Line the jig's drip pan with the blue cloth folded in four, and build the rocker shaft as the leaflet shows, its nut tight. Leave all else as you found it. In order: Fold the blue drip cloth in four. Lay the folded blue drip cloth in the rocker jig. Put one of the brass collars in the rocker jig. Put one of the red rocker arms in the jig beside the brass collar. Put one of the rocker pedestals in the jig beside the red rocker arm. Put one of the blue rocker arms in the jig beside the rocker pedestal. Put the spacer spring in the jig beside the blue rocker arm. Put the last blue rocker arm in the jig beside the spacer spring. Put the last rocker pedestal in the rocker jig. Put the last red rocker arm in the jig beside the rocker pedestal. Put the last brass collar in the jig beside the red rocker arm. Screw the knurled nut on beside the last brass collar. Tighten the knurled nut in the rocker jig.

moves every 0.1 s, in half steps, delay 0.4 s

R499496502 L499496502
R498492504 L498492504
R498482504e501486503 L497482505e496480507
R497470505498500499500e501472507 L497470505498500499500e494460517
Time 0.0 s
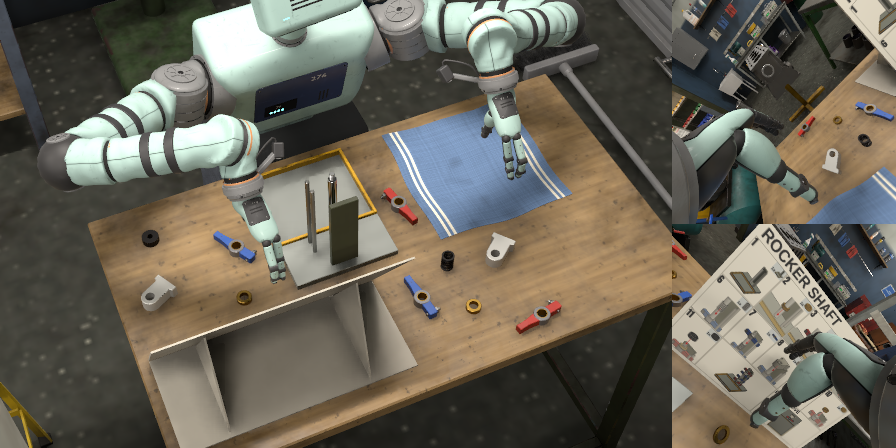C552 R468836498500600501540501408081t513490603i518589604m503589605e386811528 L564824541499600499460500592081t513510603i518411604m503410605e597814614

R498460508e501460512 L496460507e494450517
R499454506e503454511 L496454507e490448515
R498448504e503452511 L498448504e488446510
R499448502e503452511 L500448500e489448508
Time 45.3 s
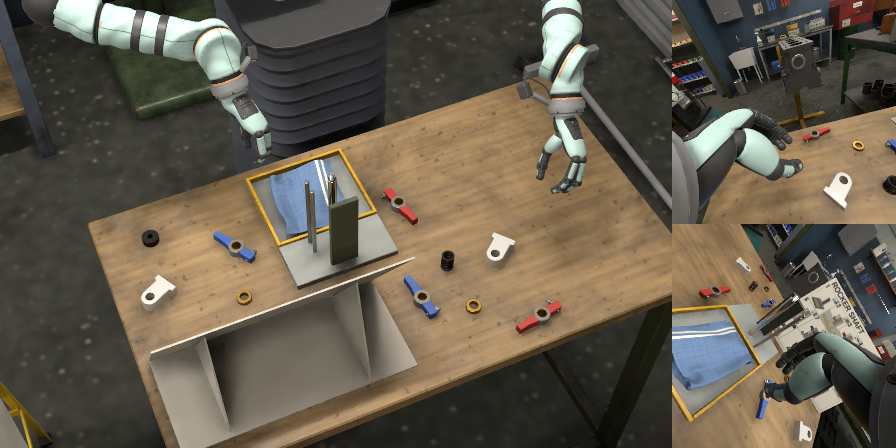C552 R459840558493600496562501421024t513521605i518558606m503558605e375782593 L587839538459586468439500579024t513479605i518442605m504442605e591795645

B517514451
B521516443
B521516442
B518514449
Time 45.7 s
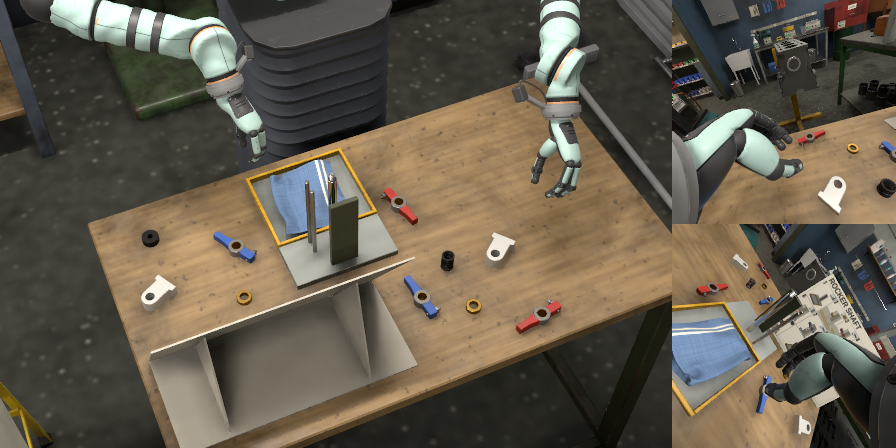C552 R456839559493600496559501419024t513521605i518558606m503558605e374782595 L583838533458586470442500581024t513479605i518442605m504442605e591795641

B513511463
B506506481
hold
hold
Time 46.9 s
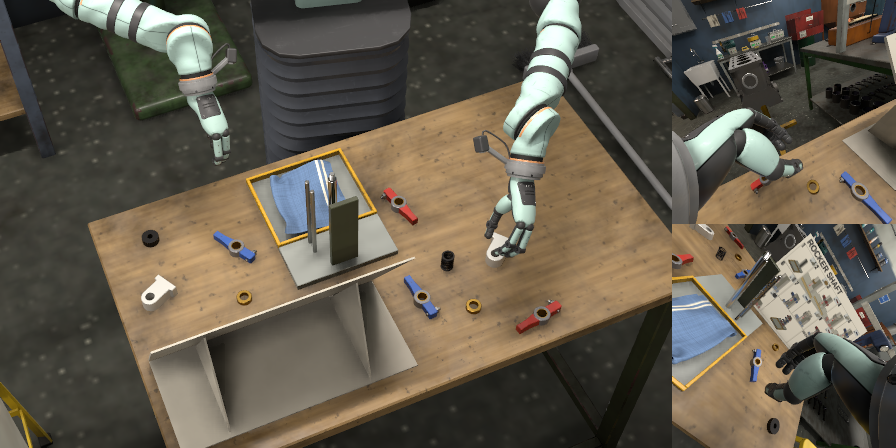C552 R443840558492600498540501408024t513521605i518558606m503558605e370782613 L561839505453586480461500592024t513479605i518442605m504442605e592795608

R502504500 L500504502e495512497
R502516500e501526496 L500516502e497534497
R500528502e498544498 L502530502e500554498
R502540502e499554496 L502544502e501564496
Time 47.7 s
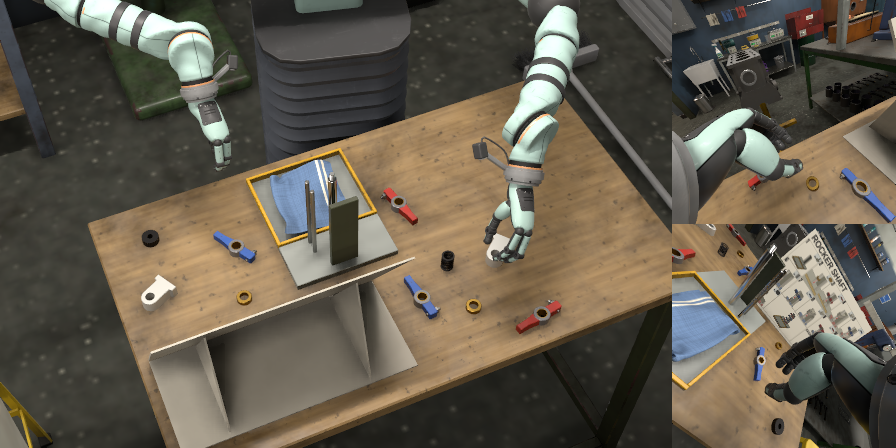C552 R442845558492600498540501408024t513521605i518558606m503558605e370787613 L561845506453586480461500592024t513479605i518442605m504442605e592801608

R502532502e500540492 L502532502e505550495
R500532502e499540494 L502530502e506550493
R500534502e499542494 L500534502e506552493
R502536502e500542492 L500536502e506554493
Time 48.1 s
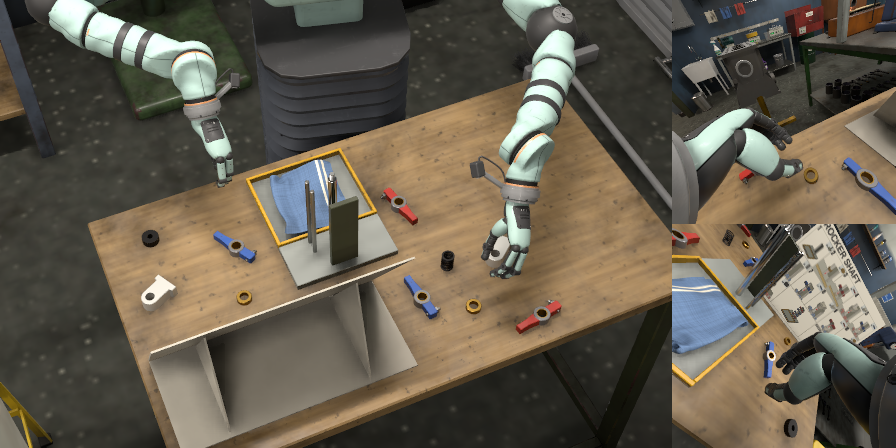C552 R443856558492600498540502408024t513521605i518558606m503558605e369798612 L561856505453586480461499592024t513479605i518442605m504442605e593815608

R502536502e500542492 L502536502e505556495
R500532502e497542493 L501532504e505554495
R499528504e497538493 L499526504e508552493
R501520504e497532493 L499516504e510550492
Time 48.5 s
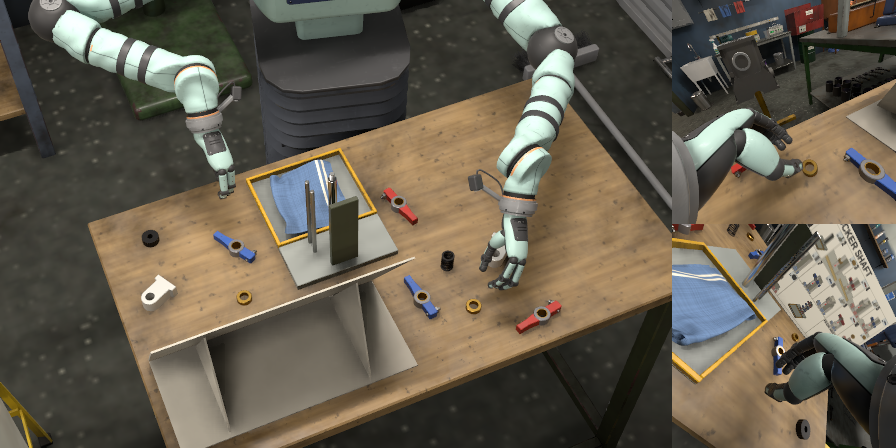C552 R443864558492600498540502408024t513521605i518558606m503558605e369807611 L561864505453586480461499592024t513479605i518442605m504442605e595826607

Re499520496 Le503534495
R500498502 L500494502
hold
hold
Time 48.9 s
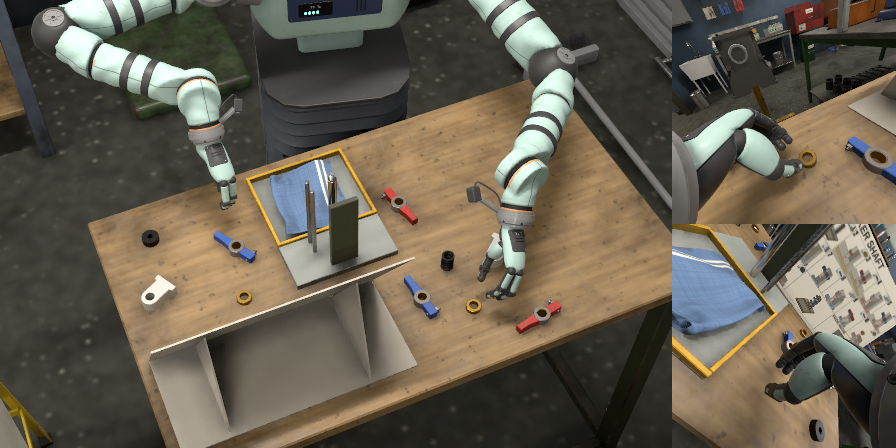C552 R443872558492600498539502408024t513521605i518558606m503558605e368815610 L561872506453586480461499592024t513479605i518442605m504442605e597838606

hold
hold
Lt500502501i500497501m500501500
Lt500509502i499489502m500510493
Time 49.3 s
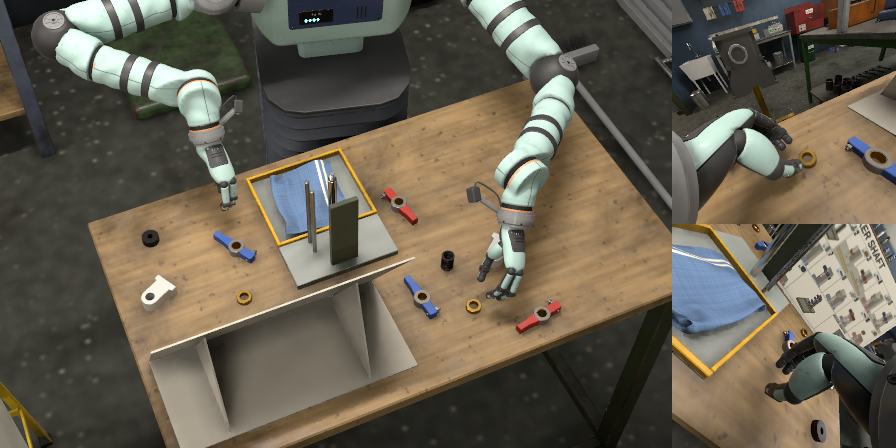C552 R443872558492600498540501408024t513521605i518558606m503558605e368817610 L561871506453586480461500592024t513479605i518442605m504442605e598842606

R502498502498500500500 Lt500520501i497478501m501518479
L501498504t500527498i496474498m501520464
Lt500524497i496479496m502511469
R500498502 Lt500515497m501504481
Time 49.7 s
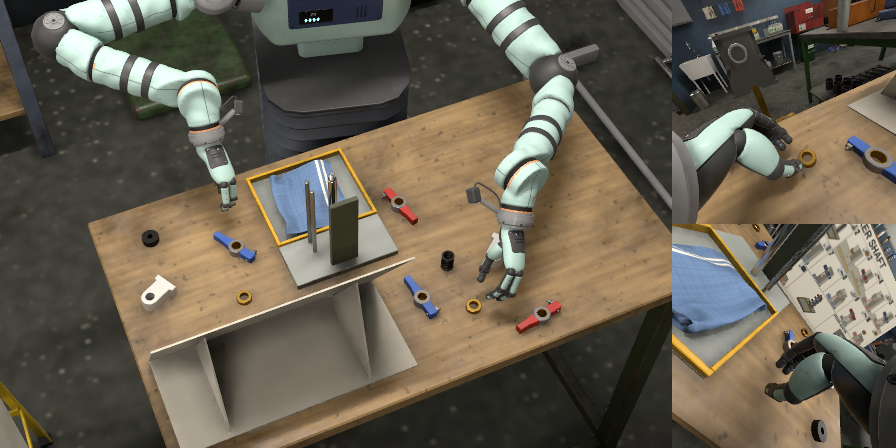C552 R443872558492600498540502408024t513521605i518558606m503558605e368817610 L561871505453586480461499592026t513480605i518441606m504443605e598842606

Lm500501492
Lm500500495
hold
hold
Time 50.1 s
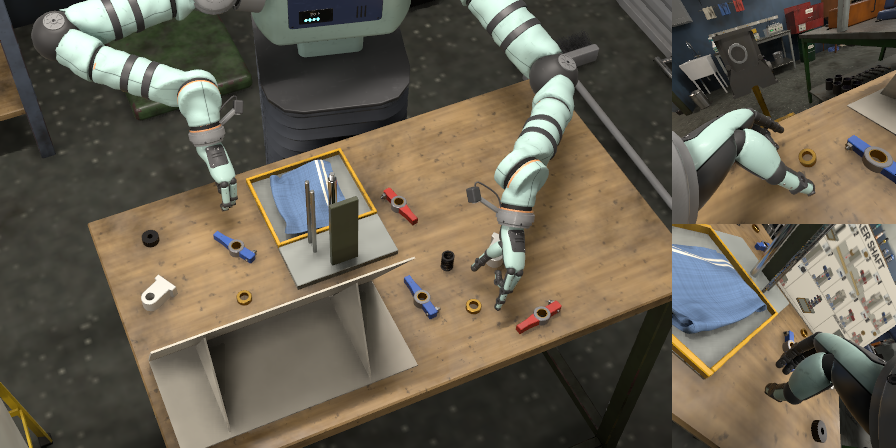C552 R443872558492600497540501408024t513521605i518558606m503558605e368817610 L561871506453586480461500592056t513507604i514414605m505463569e598842606

hold
hold
hold
L491512494t500494502i500506502
L481528486498500500500t500488501i500513502
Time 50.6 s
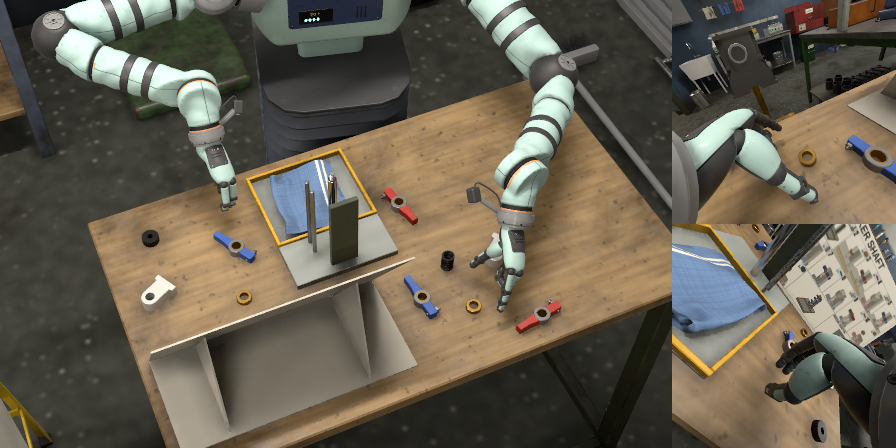C552 R443872558492600497540501408024t513521605i518558606m503558605e368817610 L561871506453586480461500592061t513511603i513411603m505463563e598842606

L479532485t500484501i500517501
L482532490i500513500
L486526497t500490500i500511500
L494518501t500495500i500506500
Lt500494500i500505500
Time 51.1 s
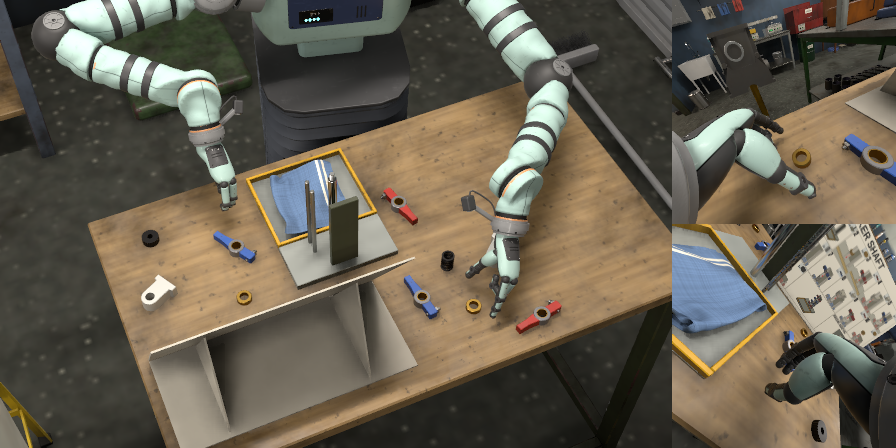C552 R443872558492600497540501408024t513521605i518558606m503558605e368817610 L558876503453586480461500592049t513503605i513419605m505463563e595844605

Li500503500
hold
Lt499496500
L502500500i500504500m500500499
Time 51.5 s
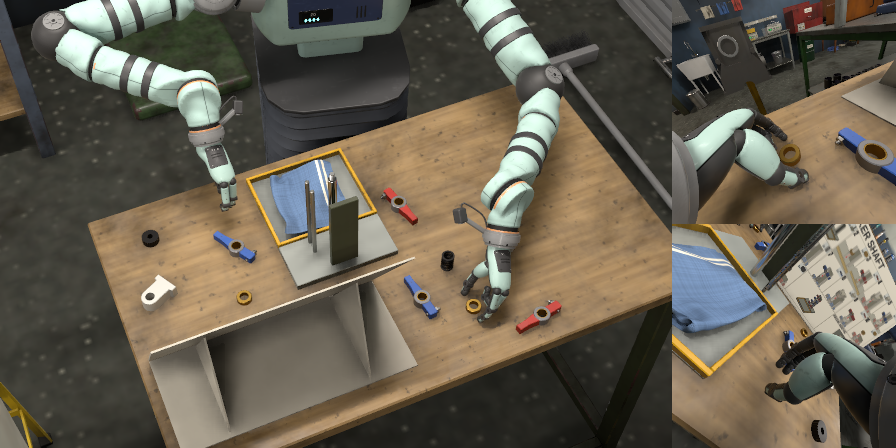C552 R443872558492600497540501408024t513521605i518558606m503558605e368817610 L556881502453586480461500592031t513492605i513432605m505463563e592847603

Lt499492499i500508499m500500497
Lt500488498i501512498
Lt500488498i501511498m500500497
Lt500490499i501508499m500500497
Lt499494500
Lt499493499i500506499m500500497
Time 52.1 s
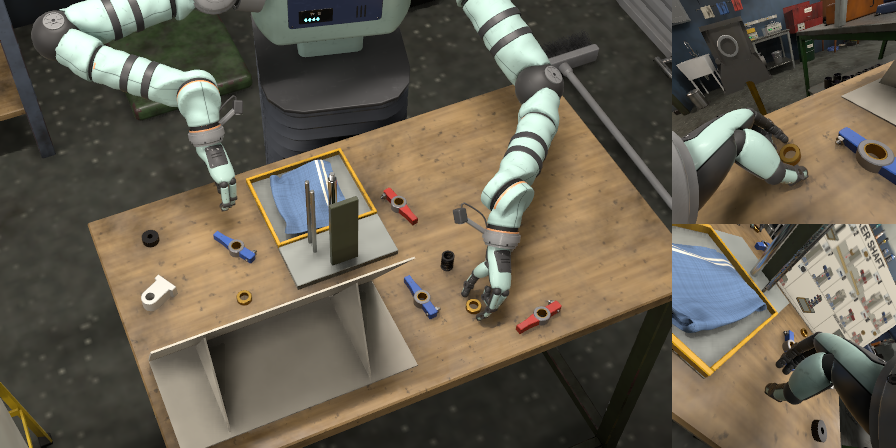C552 R442872558492600497540501408024t513521605i518558606m503558605e368817610 L556881502453586480461500592025t514488605i513437605m505463562e592847603

hold
Lt499491498i500509498m500500497
Li501509498
Lm500500498
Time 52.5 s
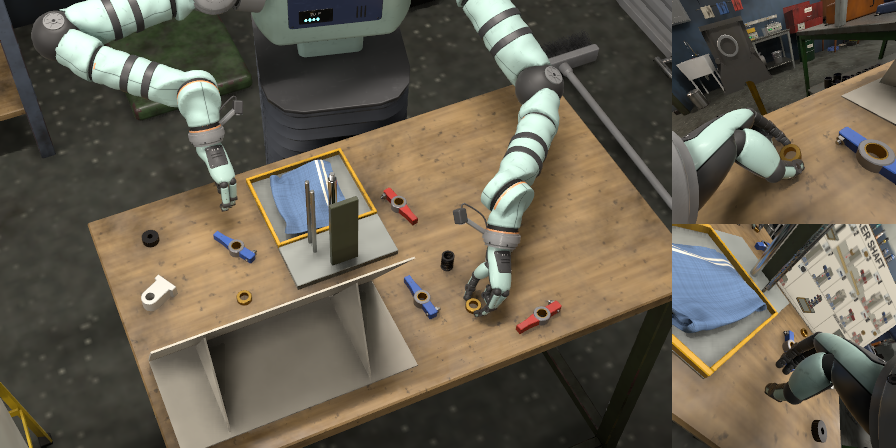C552 R443872558492600497540501408024t513521605i518558606m503558605e368817610 L556881502453586480461500592014t515480604i514445604m505463558e592847603

L501498504t499490498i501509498m500499498
hold
hold
hold
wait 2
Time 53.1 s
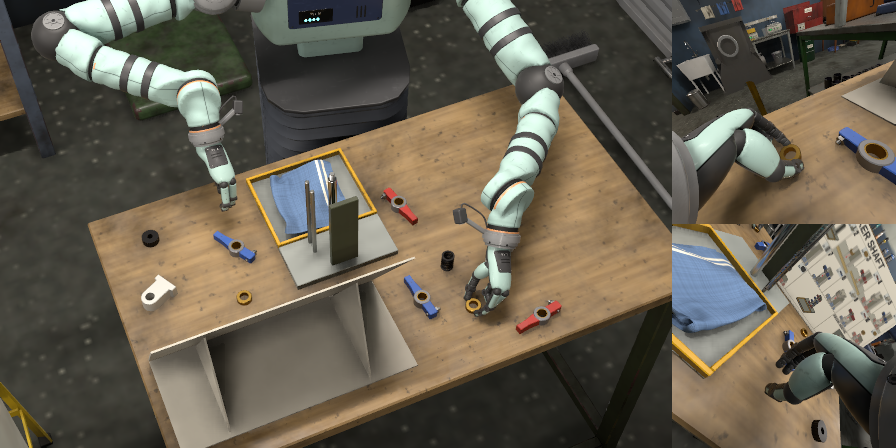C552 R442872558492600497540501408024t513521605i518558606m503558605e368817610 L556881502453586480461500592013t514480604i513445605m505463554e592847603

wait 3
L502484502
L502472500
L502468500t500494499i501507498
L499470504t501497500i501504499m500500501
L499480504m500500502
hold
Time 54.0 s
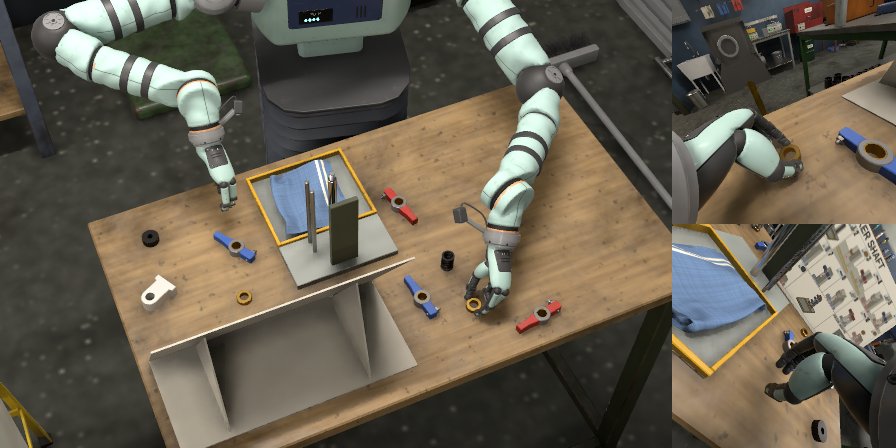C552 R442872558492600498540501408024t513521605i518558606m503558605e368817610 L556880502453586480461500592013t513480604i513445605m505462553e592846603

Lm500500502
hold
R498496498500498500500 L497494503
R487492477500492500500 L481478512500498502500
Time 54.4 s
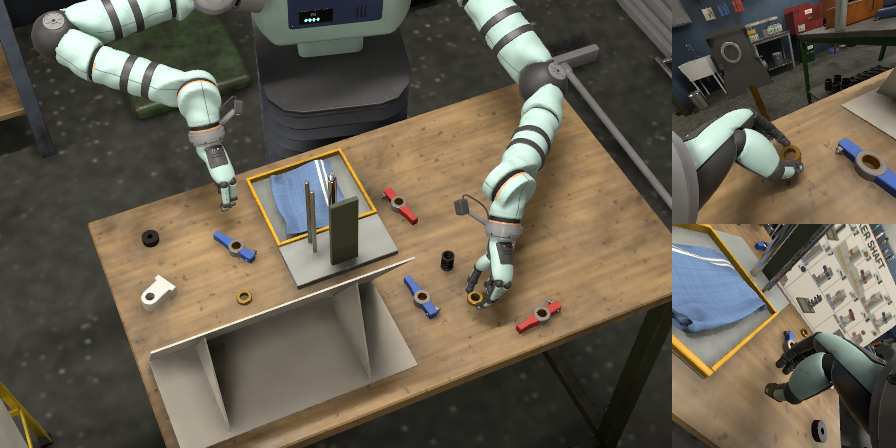C552 R443872558492600497540501408024t513521605i518558606m503558605e368817610 L556875502453586480461500592014t513481604i513445605m505462554e593844603

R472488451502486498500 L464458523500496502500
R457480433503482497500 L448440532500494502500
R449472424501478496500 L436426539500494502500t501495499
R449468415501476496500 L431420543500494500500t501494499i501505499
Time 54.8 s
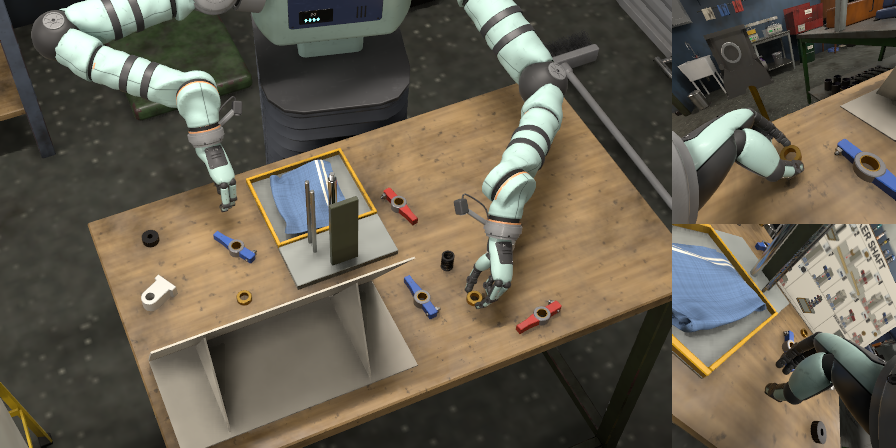C552 R442872557492600498541501409024t513521605i518558606m503558605e368817610 L555874502453586479460500592014t513481605i513445605m505463555e593844603

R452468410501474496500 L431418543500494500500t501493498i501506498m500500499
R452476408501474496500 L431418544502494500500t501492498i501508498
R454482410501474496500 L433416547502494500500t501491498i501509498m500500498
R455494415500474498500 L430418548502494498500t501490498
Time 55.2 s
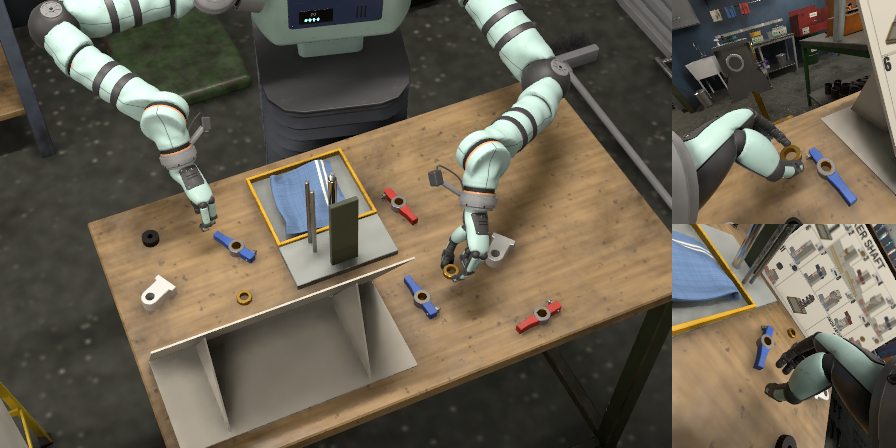C552 R432868541494600499554502416024t513521605i518558606m503558605e367813612 L543861509453585476456501590014t513481604i513445605m505462555e594842603

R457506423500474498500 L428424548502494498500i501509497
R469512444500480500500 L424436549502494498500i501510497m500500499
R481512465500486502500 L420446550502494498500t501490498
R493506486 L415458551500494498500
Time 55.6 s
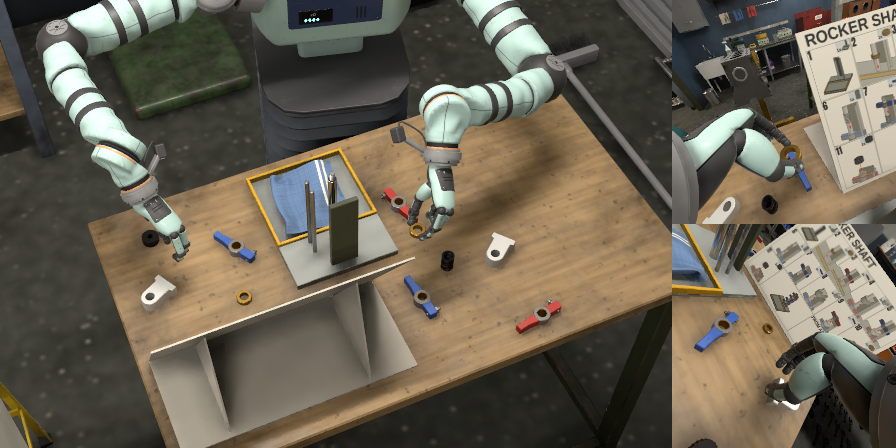C552 R422863521499600500570501428024t513521605i518558606m503558605e371818604 L528843519454585474451500587013t514480604i513445605m505462554e590835598

R500500500500498502500 L414468549500494498500
L424480541502496498500
L440490532t501491498i501508498
L465498519502498500500t500492498
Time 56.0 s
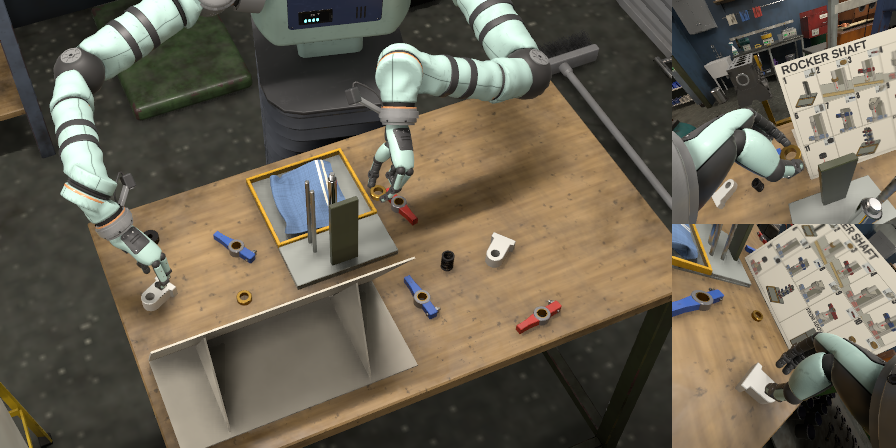C552 R416866509500600501579501439024t513521605i518558606m503558605e379825594 L511831529457586473447500585013t514480604i513446605m505462553e581825591

L486504507t500496499i500504499
Lm500500502
L501498504
Lm500500502
